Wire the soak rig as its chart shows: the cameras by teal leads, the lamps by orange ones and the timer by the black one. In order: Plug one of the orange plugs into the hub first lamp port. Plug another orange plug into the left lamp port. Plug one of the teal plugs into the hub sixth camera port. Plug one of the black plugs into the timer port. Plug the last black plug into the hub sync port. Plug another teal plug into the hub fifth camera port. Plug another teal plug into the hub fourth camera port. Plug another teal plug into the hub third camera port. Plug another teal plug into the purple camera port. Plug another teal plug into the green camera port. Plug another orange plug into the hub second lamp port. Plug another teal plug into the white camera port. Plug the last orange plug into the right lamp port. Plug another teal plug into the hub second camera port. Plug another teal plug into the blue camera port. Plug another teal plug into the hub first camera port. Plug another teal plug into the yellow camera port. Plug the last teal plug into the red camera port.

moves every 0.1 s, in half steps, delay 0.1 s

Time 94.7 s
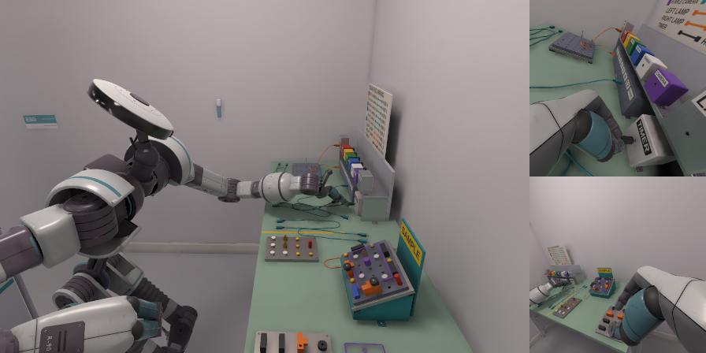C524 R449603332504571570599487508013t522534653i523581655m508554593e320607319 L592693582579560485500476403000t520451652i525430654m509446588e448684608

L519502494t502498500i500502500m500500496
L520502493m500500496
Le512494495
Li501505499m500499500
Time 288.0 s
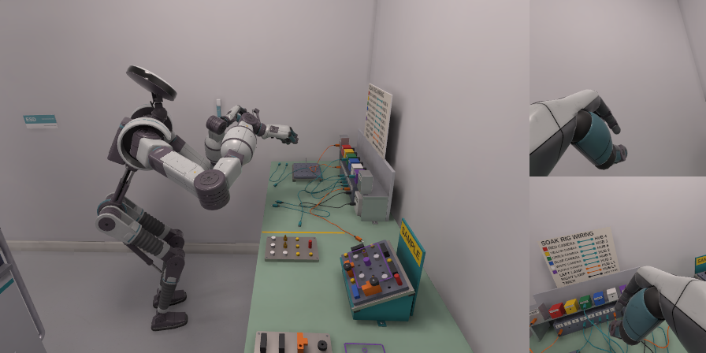C524 R526623620547568556585480452009t521537653i523579655m509554592e448630500 L472613695566551555504570429012t521465653i523419655m509446593e411702700

R417420488494460500500
R416420486494460500500
R416420486493462501500
R416420486494462500500e445454458
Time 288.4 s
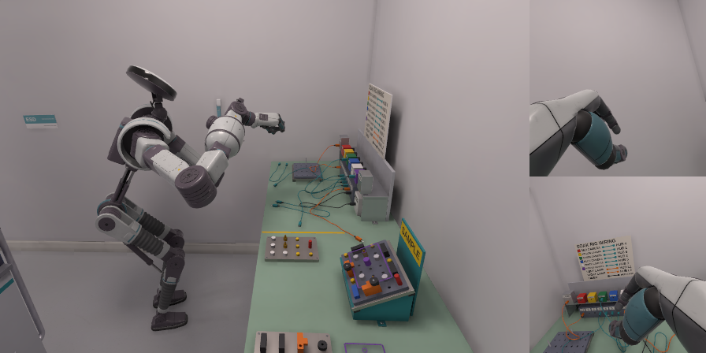C524 R509608618532571563595477477009t521537653i523579655m509554592e437621488 L472613695566551555504570429012t521465653i523419655m509446593e410702700

R416420489494462500500e450456464
R416420486494464500500
R413422486494464500500
R413424486494464500500
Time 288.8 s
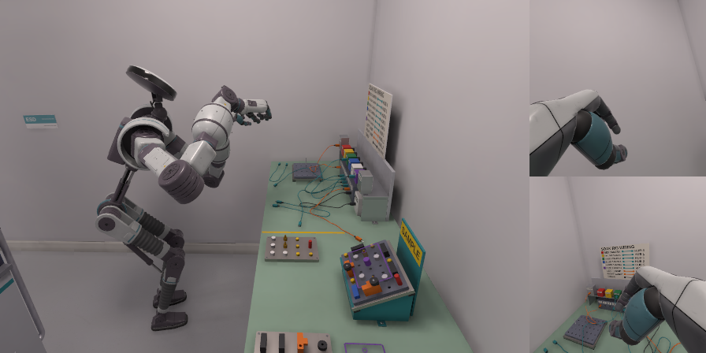C524 R491592615517574565597476502009t521537653i523579655m509554592e428613480 L472613695566551555504570429012t521465653i523419655m509446593e410702700

R410428486494464500500
R407432486494462500500
R406440487496462498500
R420458488496466498500
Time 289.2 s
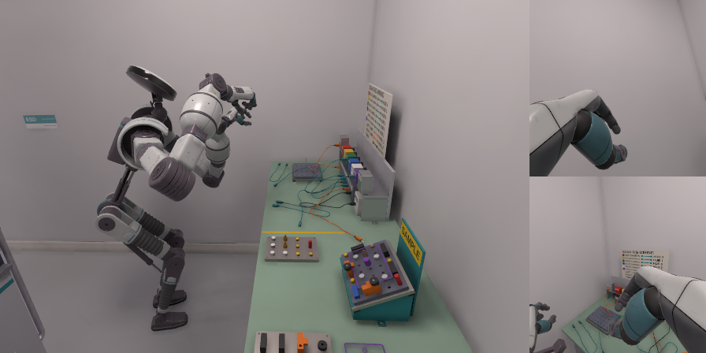C524 R472579612503577564593475526009t521537653i523579655m509554592e422609477 L472613695566551555504570429012t521465653i523419655m509446593e410702700

R440476492496474498500
R468490497
hold
R500500500501496502500
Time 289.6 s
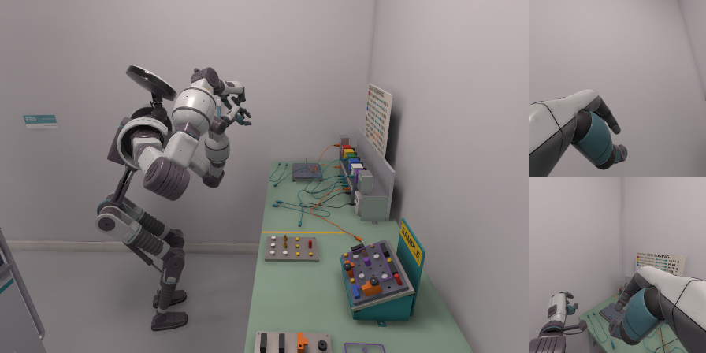C524 R461575610495578562588474539009t521537653i523579655m509554592e418608475 L472613695566551555504570429012t521465653i523419655m509446593e410702700

hold
hold
hold
hold
hold
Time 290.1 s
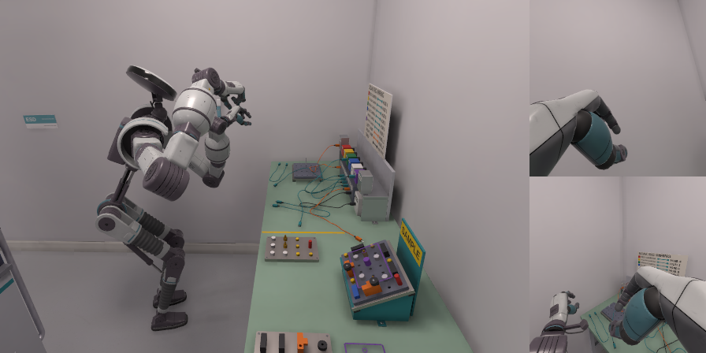C524 R461575610494578562588474541009t521537653i523579655m509554592e418608474 L472613695566551555504570429012t521465653i523419655m509446593e411702699

R500500503
hold
hold
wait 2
B499497499
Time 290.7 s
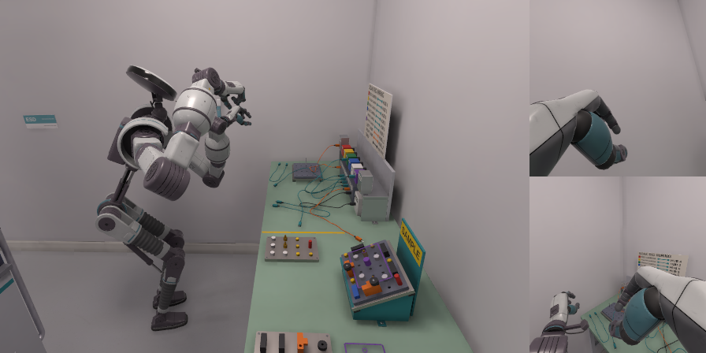C524 R461575610494578562588474541009t521537653i523579655m509554592e418608475 L472613695566551555504570429012t521465653i523419655m509446593e411702700

B498492497
B497487494
B496482492
B494477489
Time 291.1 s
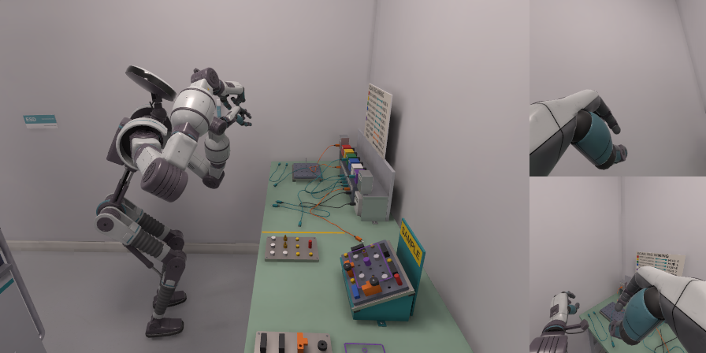C524 R461574606495578562588474540009t521537653i523579655m509554592e417608471 L473613691567551554504570429012t521465653i523419655m509446593e411702696

B493472488
B492468486
B491466485
B490463483
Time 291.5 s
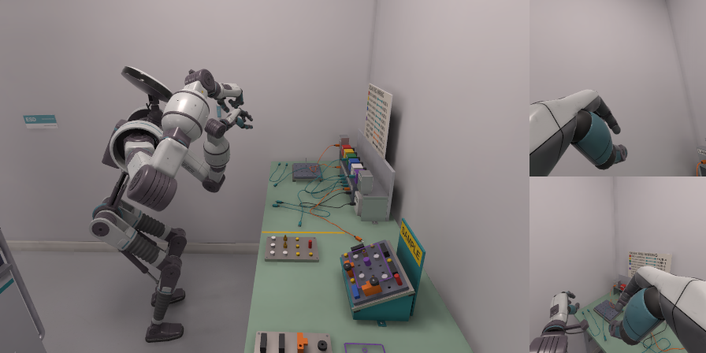C524 R460574589497578562589474537009t521537653i523579655m509554592e412608457 L475613673569551552501570429012t521465653i523419655m509446593e414702682

B490462483
B490461483
B490461483
B490461482
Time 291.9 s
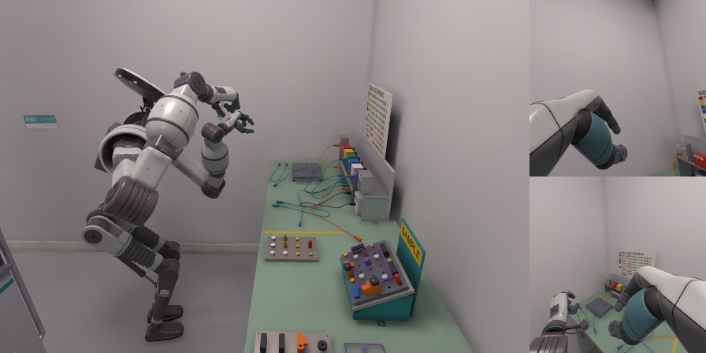C524 R458575566500578562591474532009t521537653i523579655m509554592e404608438 L477613650571551548498570429012t521465653i523419655m509446593e416702662

B491463483
B491466484
B492469486
B493473488
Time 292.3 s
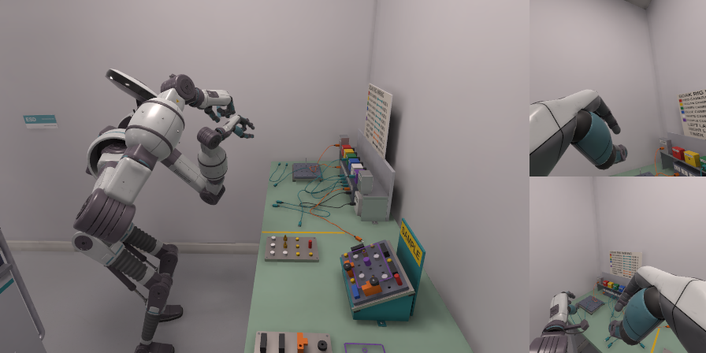C524 R456575547503578563592474528009t521537653i523579655m509554592e395608419 L478613630573551545495571429012t521465653i523419655m509446593e418702643

B494477490
B495481492
B497486494
B498492496
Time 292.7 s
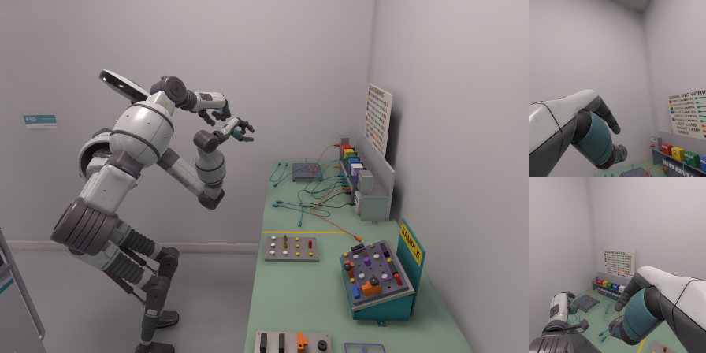C524 R453575532505578562593474525009t521537653i523579655m509554592e389608407 L478613614574551543492571429012t521465653i523419655m509446593e419702630

hold
hold
hold
hold
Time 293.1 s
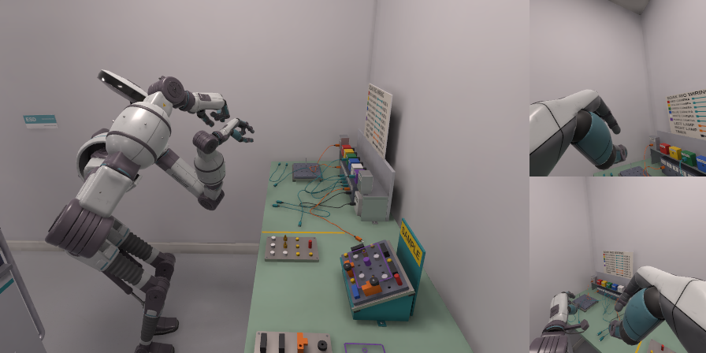C524 R453574530505578562593474525009t521537653i523579655m509554592e387608404 L478613612575551543492570429012t521465653i523419655m509446593e419702627

hold
L507500496499508498500
L516502497496518495500
L526504496493528495500
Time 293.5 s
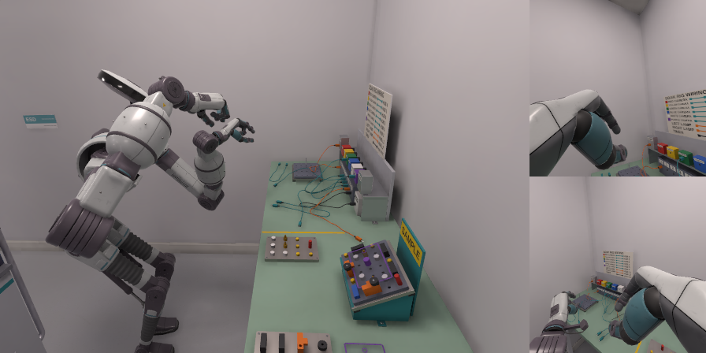C524 R453575530505578562593474525009t521537653i523579655m509554592e387608404 L480613612576551540490570429012t521465653i523419655m509446593e419703627

L534508494492534494500e473520529
L540514491492538491500e465526542
L542520490491540489500e460528557
L545528490491540489500e458524577
